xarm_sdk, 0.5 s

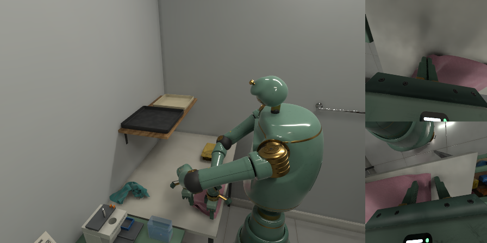R 293 127 20, 0 -3 -100, 1 100 -3, 42. L 418 103 41, -16 0 -99, 0 -100 0, 2. Base. Camera 146 1019 1010, 29 -85 -43, -95 -30 -3
right.set_servo_cartesian([293.2, 126.6, 20.5, -178.5, -0.2, 179.7])
right.set_gripper_position(326)
left.set_servo_cartesian([418.1, 103.2, 40.9, 180.0, 9.1, -0.1])
left.set_gripper_position(13)
base.move(0.0, 0.0, 0.0)

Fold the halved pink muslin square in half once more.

right.set_servo_cartesian([292.2, 126.2, 12.9, -178.9, 0.1, 180.2])
left.set_servo_cartesian([417.9, 105.4, 41.2, 180.0, 9.0, -0.1])
base.move(0.0, -0.1, 0.0)
